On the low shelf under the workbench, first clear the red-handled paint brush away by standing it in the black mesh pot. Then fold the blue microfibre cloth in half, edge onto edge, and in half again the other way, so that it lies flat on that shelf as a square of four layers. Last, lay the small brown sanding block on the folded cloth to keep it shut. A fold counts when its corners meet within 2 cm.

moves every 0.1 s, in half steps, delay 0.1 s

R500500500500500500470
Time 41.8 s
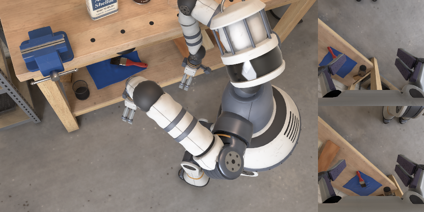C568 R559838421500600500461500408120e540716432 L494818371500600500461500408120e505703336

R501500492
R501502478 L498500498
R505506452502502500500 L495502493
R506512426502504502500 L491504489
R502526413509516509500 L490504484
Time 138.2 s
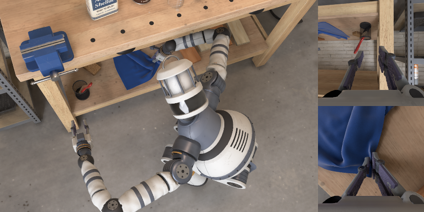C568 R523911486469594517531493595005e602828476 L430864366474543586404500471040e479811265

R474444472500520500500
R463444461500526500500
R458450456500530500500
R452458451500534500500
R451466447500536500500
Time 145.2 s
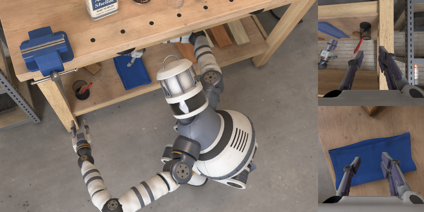C568 R485894476465594498480494598055e572835476 L430864366474543586404500471040e479811265

R498500512500480500500
R499500504500492500500
R500500500
hold
hold
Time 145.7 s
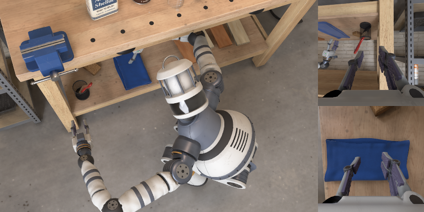C568 R485894480466594493463494593055e571835476 L430864366474543586404500471040e479811265

R502520502
R504542503
R506562501502500500500
R506564501
R506552501
R502532500
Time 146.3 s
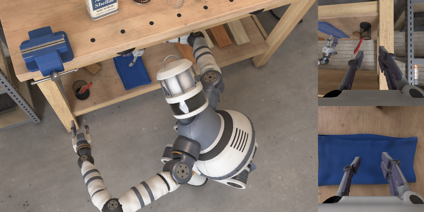C568 R485904480466594493463493593055e571838475 L430864366474543586404500471040e479811265

R500514500
R500504500
hold
hold
hold
R500502500
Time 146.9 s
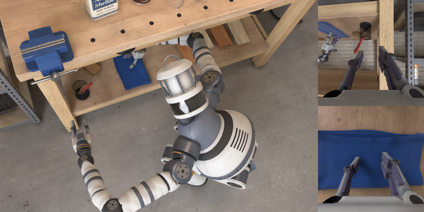C568 R486909480466594494463493593055e571839475 L430864366474543586404500471040e479811265

R500510500
R500514500
R500512500
R500508500
R500508500
hold
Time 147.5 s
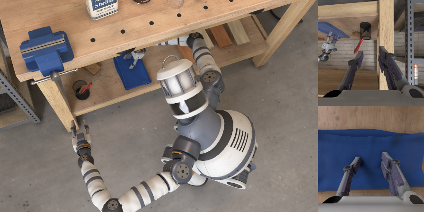C568 R486910480465594494463493593055e570840474 L430864366474543586404500471040e479811265

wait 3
R500506500500500498490
R500506500500500498490
R500506500500500500490
hold
hold
